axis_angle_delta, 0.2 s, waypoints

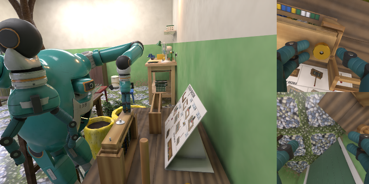R 310 -462 294, 0 0 -100, 68 74 0, 84, tips 0 -51 145, 12 50 147, -12 50 147. L 352 35 194, 0 0 -100, -25 97 0, 45, tips 0 32 145, 12 -30 146, -12 -31 146. Base. Camera 589 -726 504, -21 94 -28, 98 20 -6

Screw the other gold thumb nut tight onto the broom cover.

right position: 0.1 0.2 0.1; rotation: -0.01 -0.01 1.00 0.5; gripper: 8.3; thumb: 0.0 0.2 0.0; index: 0.0 -0.2 0.0; middle: 0.0 -0.2 0.0
left position: 0.0 0.0 0.2; gripper: 4.6; thumb: 0.0 0.0 0.0; index: 0.0 -0.1 0.0; middle: 0.0 -0.1 0.0
